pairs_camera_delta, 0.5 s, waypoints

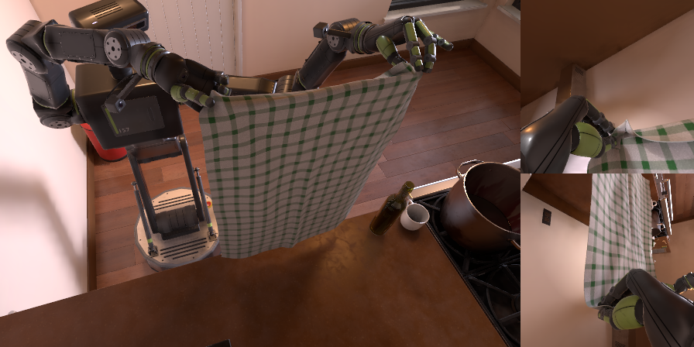R -75 -107 506, 52 37 -77, 69 36 63, 0, tips 14 38 125, 21 49 125, 4 48 126, -13 47 122, -27 48 109. L 283 -192 579, 29 88 -37, -42 46 78, 0, tips 15 -36 125, 22 -51 126, 3 -52 126, -12 -47 122, -27 -90 109. Camera 1946, 3 -58 -81

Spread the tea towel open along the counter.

R: position x=+0 y=+0 z=+0 thumb thumb_x=+1 thumb_y=+9 thumb_z=-3 index index_x=+0 index_y=-3 index_z=-1 middle middle_x=+0 middle_y=-3 middle_z=-2 ring ring_x=+0 ring_y=+0 ring_z=+0 little little_x=+0 little_y=+0 little_z=+0 | L: position x=+0 y=+0 z=+0 thumb thumb_x=+1 thumb_y=-16 thumb_z=-5 index index_x=-1 index_y=+9 index_z=-4 middle middle_x=+0 middle_y=+4 middle_z=-2 ring ring_x=+0 ring_y=-1 ring_z=+0 little little_x=+0 little_y=+0 little_z=+0
